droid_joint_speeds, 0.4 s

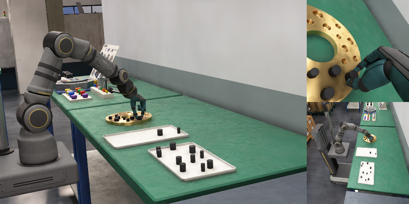R joints -9 19 15 107 -16 18 14, 514 195 33, 0 0 -100, 93 36 0, 7, tips 13 26 105, 13 55 105, 6 36 55. Torso joints 476. Base. Camera -62 -1412 441, 37 91 -20, 92 -38 -5

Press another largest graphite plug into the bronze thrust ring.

[-0.02, 0.04, -0.02, 0.01, -0.02, -0.04, 0.02, 1.00, -0.002, 0.004, -0.003, -0.001, -0.002, -0.001, 0.000, 0.002, -0.002, 0.000, 0.000, 0.000, 0.000]
